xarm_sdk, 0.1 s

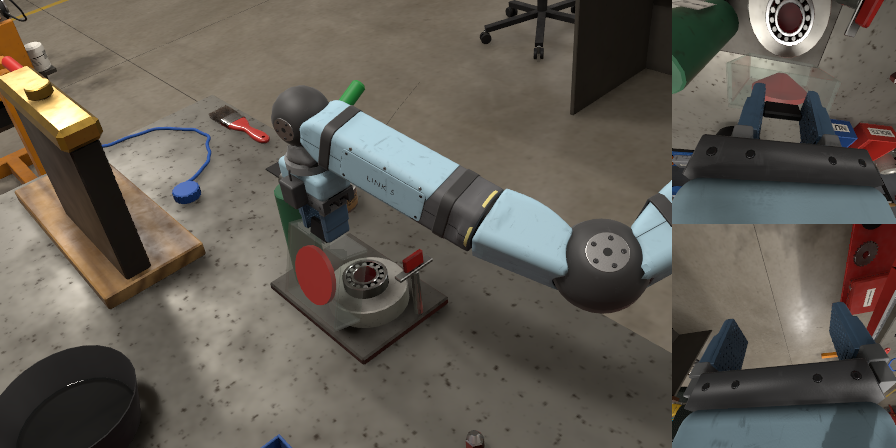R 586 85 321, 0 0 -100, 0 100 0, 94. L 550 781 206, 0 -1 -100, -100 0 0, 40. Camera -148 1198 817, 68 -42 -61, -62 -77 -15
right.set_servo_cartesian([585.7, 84.8, 320.7, 180.0, 0.1, 180.0])
right.set_gripper_position(850)
left.set_servo_cartesian([550.1, 781.1, 205.5, 179.9, -0.8, -90.1])
left.set_gripper_position(361)

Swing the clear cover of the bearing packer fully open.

right.set_servo_cartesian([586.2, 84.8, 320.4, 180.0, 0.0, 180.0])
left.set_servo_cartesian([550.8, 817.2, 202.8, 180.1, -0.2, -90.1])
left.set_gripper_position(308)
